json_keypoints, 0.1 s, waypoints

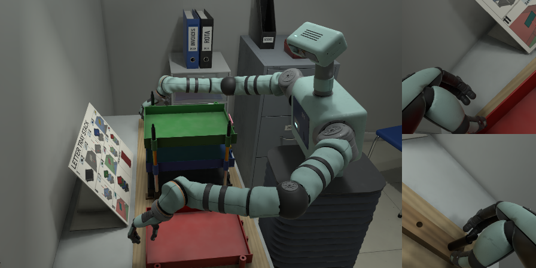R 703 -402 62, 0 0 -100, 100 -7 0, 33, tips 13 16 104, 17 62 105, 3 62 105. L 663 369 92, 0 0 -100, -100 -6 0, 29, tips 12 -18 104, 18 -60 105, 4 -60 105. Base. Camera 564 1072 888, -7 -85 -53, -100 6 3
{"right": {"points": [703.0, -401.8, 181.8, 676.9, -399.6, 61.7, 729.8, -403.5, 61.8], "thumb": [12.9, 16.4, 104.4], "index": [17.3, 62.4, 104.9], "middle": [3.0, 61.8, 105.2]}, "left": {"points": [662.6, 369.3, 212.5, 638.8, 367.5, 92.4, 687.2, 370.6, 92.5], "thumb": [12.1, -18.5, 104.5], "index": [17.5, -59.7, 105.2], "middle": [3.7, -59.6, 105.0]}, "base": [0.0, 0.0, 0.000]}

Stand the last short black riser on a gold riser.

{"right": {"points": [703.2, -399.8, 177.8, 682.9, -398.0, 57.7, 724.0, -401.0, 57.8], "thumb": [12.9, 23.5, 104.4], "index": [17.3, 56.8, 104.9], "middle": [3.0, 54.5, 105.3]}, "left": {"points": [663.1, 369.9, 212.6, 639.0, 368.0, 92.6, 687.4, 371.1, 92.6], "thumb": [12.2, -18.0, 104.5], "index": [17.5, -60.3, 105.0], "middle": [3.7, -59.1, 105.0]}, "base": [0.0, 0.6, 0.000]}
